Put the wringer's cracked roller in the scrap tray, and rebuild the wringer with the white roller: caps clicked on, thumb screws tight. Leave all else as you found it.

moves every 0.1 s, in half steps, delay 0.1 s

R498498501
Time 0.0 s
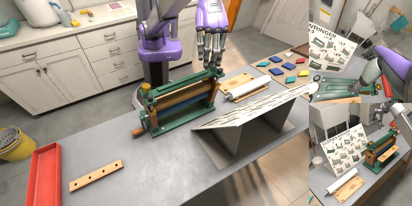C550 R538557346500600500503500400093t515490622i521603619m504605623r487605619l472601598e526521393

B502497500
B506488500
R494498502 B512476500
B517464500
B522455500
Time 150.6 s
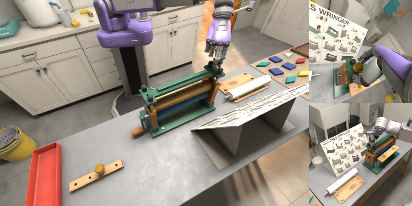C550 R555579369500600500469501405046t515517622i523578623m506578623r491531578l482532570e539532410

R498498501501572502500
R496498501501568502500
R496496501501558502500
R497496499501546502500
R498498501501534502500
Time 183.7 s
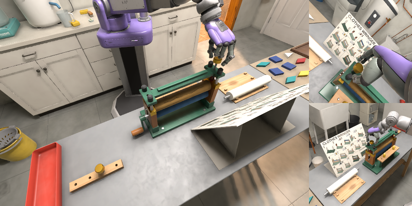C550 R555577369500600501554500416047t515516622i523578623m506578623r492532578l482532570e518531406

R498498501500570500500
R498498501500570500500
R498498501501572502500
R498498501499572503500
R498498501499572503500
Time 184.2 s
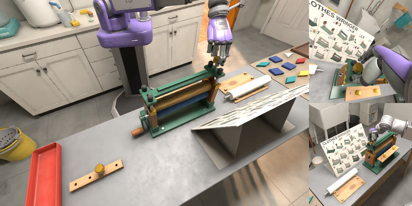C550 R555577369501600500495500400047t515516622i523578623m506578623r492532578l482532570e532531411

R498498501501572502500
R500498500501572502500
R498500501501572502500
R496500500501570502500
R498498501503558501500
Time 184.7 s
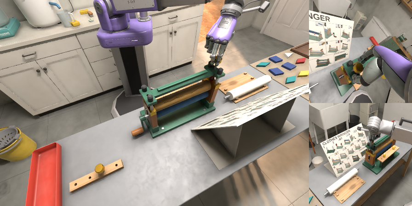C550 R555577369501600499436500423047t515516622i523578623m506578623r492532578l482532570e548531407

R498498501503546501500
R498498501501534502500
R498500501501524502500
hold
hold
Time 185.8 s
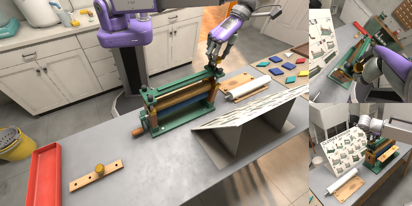C550 R555577369500600500411500454035t516523623i523576623m506571623r492532578l482532570e557531399

Rt500499499i500492499m500498499
Rt501510497i500493499m500494498
Rt503527490i499487497m499486495r500499496l501499498
Rt504536483i498483495m499481492l502499496
Rt503528489i498487497m499485494r500499496
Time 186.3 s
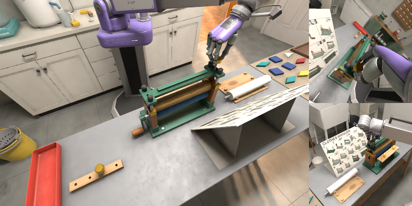C550 R555577369500600500411500454025t515527622i524568623m506567623r492531577l482532570e557531399

Rt503525490i498488497m500486494r500499496l502500496
R496496501500496500500t502523491i498490497m500487495r500499496l501499496
R496498500500488500500t502521493i499491498m500489496r500499496l501499496
R497498499500478500500t502519493i499492498m499490496r500499496l501499496
R498498501500468500500r500499496l501500497
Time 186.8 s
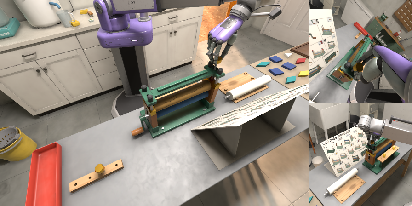C550 R555577369500600500413499450024t515528622i524568622m507567623r492530571l483530563e557531400

R498498501500462500500t501520493i498491498m500489496r500499496l500500497
R498496501499458498500t501521493i498489498m500488496r500499496
R498496501499458498500t501523491i498488497m500487495r500500496l500501498
R498498501500458500500
R496498501500460500500t500522492r500500497
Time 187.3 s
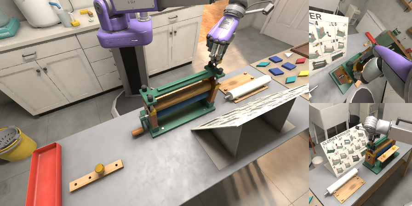C550 R555577369500600500434500425024t516528622i523568623m506567623r492528566l483530558e550531406

R496496501499460498500t500520493i499490498m500489496
R498496501499460498500
R498496501500458500500t500523492i499488498m500487495
R498496501500458500500t500524491
R499496503499460498500t500523491
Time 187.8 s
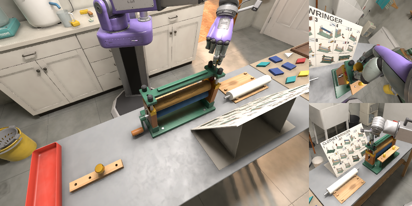C550 R555577369500600500465500406024t516528622i524568623m506567623r492528564l483531557e541531410

R499496503499460498500t500521492i498489497m499488495
R498496501499458498500
R498496501500458500500
R498496501500460500500t501522492
R498496501499460498500t502525490i499488497m500486494
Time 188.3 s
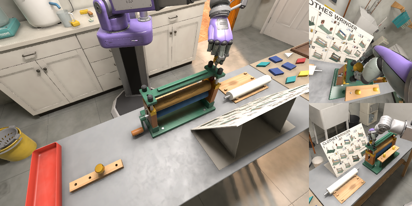C550 R555577369500600500502500400024t515528622i523568623m506567623r492528564l483531557e531531411

R496496501501458497500t502526490i499487497
R496496501500458500500
R499496503500460500500
R499496503499460498500
R497496503501460497500
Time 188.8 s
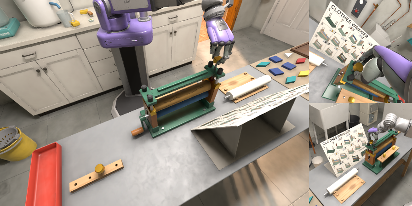C550 R555577368499600500537500407024t515528622i524567623m506567623r492528564l483531557e522531409

R496496501502458499500t502524491i498489498
R496496501500458500500
R496496501500460500500t502523491m500487495
R496496501500460500500t502521492i498490497m500488495
R498496501500458500500t502520493i498490498m500489496
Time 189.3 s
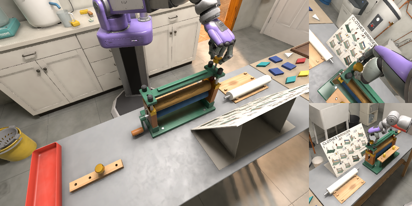C550 R555577369500600500568500427024t515528622i524567623m506567623r492528564l483531557e515531404

R498496501499458498500t502519494i498491498
R498496501502460499500t502520493
R498496501502460499500
R498496501500460500500t501519493
R498494501500458500500
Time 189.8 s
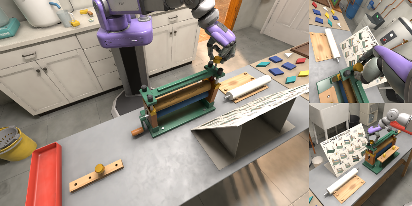C550 R555577368500600500592500460024t515528622i523568623m507567623r492528564l483531557e511531394

R498494501500458500500
R498494501502458499500
R496494501502460499500t501521493i499490498m499489496
R498494501500460500500
R499494503500460500500
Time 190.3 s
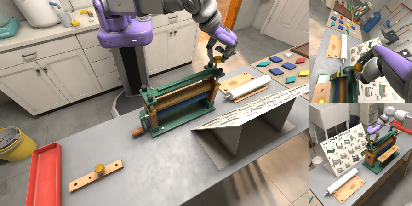C550 R555577368500600500600500495024t515528622i524568623m506567623r492528564l483531557e512531384

R499494503500458500500
R499496503500464500500
R499496503500472500500
R499496503502482499500t501519493i499491498m500490496
hold
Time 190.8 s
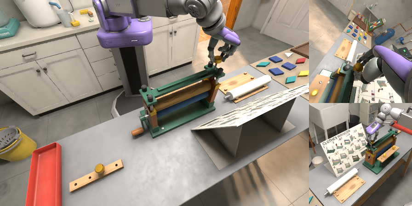C550 R555577368500600500597500525024t515527622i524567623m506566623r492528564l483531557e514531378

R499496503500498500500
hold
Rt501521493i498491498
Rt500511497i499495499m500495498
Rt501500500i501500500m500501500r500500499
Rt500499500i500501500r500500499
Ri500501500r499500500
Rt500500499i500501500m500501500r499500500
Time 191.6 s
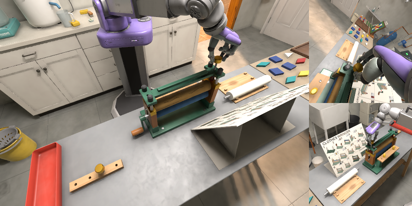C550 R555577368500600500596500528028t515525622i524568623m506568623r492528564l483531557e514531377

Ri500501500r500500499
Rt500496500i500505500m500505500r500500501l500500501
Rt500492500i500508500m500508500r500501505l500500502
Rt500492500i500508500m500509500r500501506l500500509
Rt500496500l500500506
Rr499502507l500501508
Rr499502506l500501505
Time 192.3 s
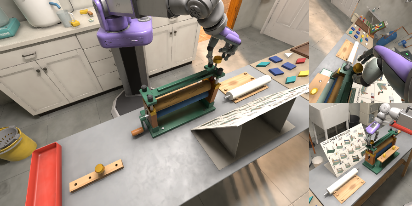C550 R555577368500600500596500528046t515517622i524578623m506578623r492529571l483531563e514530377

Rm501500500r499501503l500501504
Rr500501502l500501502
Rl500501502
Rr500500501l500501502
hold
R498498501500504500500
R498498501500512500500l500500501
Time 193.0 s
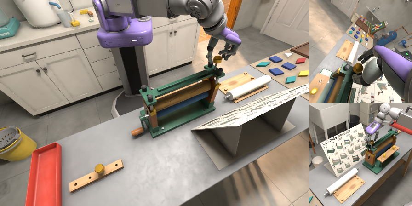C550 R555577368500600500596500528046t515517622i524578623m507578623r491531578l482533569e514530377

R496498501500522500500
R496500501500530500500l500500501
R496500501500542500500
R497498503499558498500
R497498503499568498500
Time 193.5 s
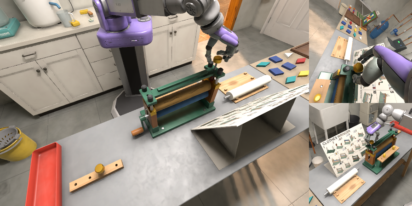C550 R555577368500600501600500501046t515517622i524578623m507578623r491531578l482532570e512531382

R498498501498572501500
R498498501498570501500
R498496501498570501500
R497496503497570499500
R498498501498572501500
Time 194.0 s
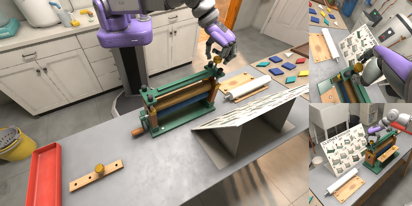C550 R555577368500600501582501442046t515517622i524578623m507578623r491531578l482532570e512531398

R498500501498572501500
R500500500498572501500
R498498501498572501500
R498498501500572500500
R498498501500572500500
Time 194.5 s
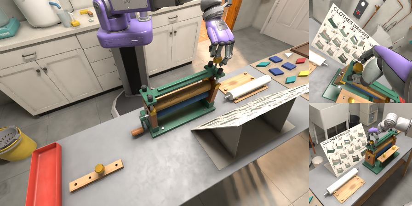C550 R555577369501600500531500405046t515517622i524578623m507578623r491531578l482532570e522531409

R498500501499572503500
R498498501499570503500
R498498501501570502500
R498498501501572502500
R500498500501572502500
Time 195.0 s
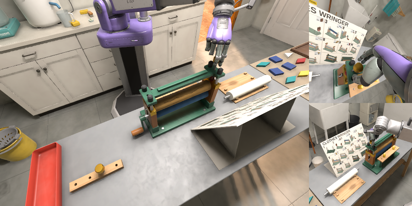C550 R555577369501600500469500405046t515517622i524578623m507578623r491531578l482532570e537531411

R500498500501572502500
R497500499501572502500
R497500499501566502500
R497498499501552502500
R496498501501538502500
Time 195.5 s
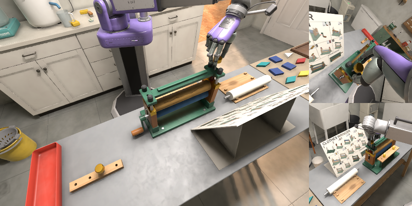C550 R556577369501600499421500439046t515517622i524578623m507578623r491531578l482532570e553531403

R496498501503528501500
R496498501503518501500
hold
R498498501500502500500
hold
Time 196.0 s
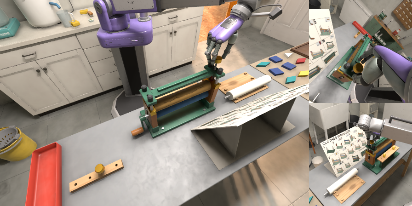C550 R555577369500600500411500455046t515517622i524578623m507578623r491531578l482532570e557530399

hold
Rt500503500i500496500m500496500
Rt500507500i500493500m500493500
Rt500510500i500490500m500490500
Rt500510500i500495500m500495500
Rt500503500i500495500m500494500
Rt500504498m499497499
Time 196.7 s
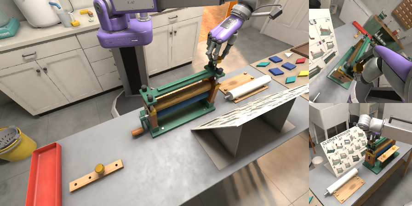C550 R555577369500600500411500455029t515525622i524569623m507569623r491531578l482532570e557530399

Rt502519493i499490498m499490496r500499497l501499498
Rt504534485i497483495m499484493r500499496l502499496
Rt505537482i497481494m499482492r500499496
Rt505538482i497480494m499481492r500499496l502500496
Rt505537482r500499496l501499496
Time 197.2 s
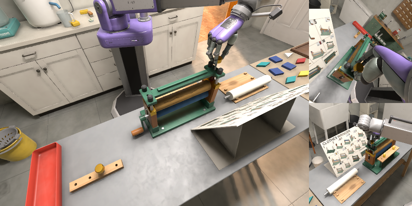C550 R555577369500600500411500454023t515527621i523566623m506566622r491530575l483531566e557531399

Rt504535484i498481495m500483493r500499496l501499496
Rt503531486i498484495m501485494r500499496l501499496
R496498501500496500500t502525491i498487497m501488496r500499496l501500497
R498498501500488500500t501521492i498490497m501490496r500499496l500500497
R498498501500478500500t501519494i498491498m500492497r500499496
